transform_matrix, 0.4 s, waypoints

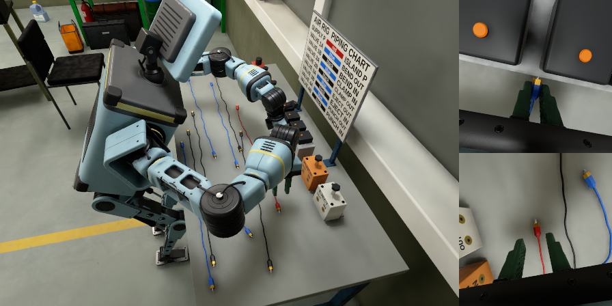R 484 -376 94, -1 -26 -97, -100 5 0, 32. L 595 -84 48, 25 -1 -97, -1 -100 0, 14. Base. Camera 191 -851 861, 16 66 -74, 97 -23 0
right matrix: -0.043 -0.999 -0.013 0.484 -0.965 0.045 -0.258 -0.376 0.259 0.002 -0.966 0.094; gripper: 0.032
left matrix: 0.967 -0.012 0.255 0.595 -0.011 -1.000 -0.007 -0.084 0.255 0.004 -0.967 0.048; gripper: 0.014
base: 0.000 0.000 0.000

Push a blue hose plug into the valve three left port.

right matrix: -0.043 -0.999 -0.013 0.483 -0.965 0.045 -0.258 -0.376 0.259 0.002 -0.966 0.094
left matrix: 0.966 0.002 0.258 0.603 0.003 -1.000 -0.004 -0.084 0.258 0.005 -0.966 0.050; gripper: 0.000
